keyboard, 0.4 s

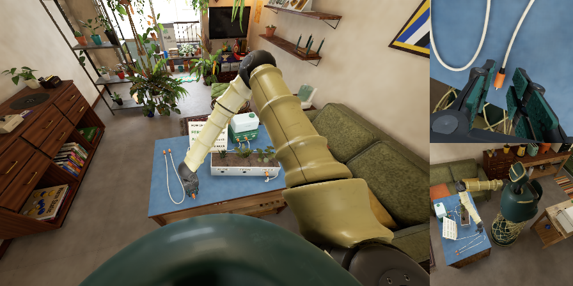R -131 797 352, -3 100 1, 92 2 38, 28. Base. Head -11 48. Camera 852, 0 74 67, 100 0 0

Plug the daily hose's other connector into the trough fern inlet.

> a3 f25 w5 k3 q1 l3
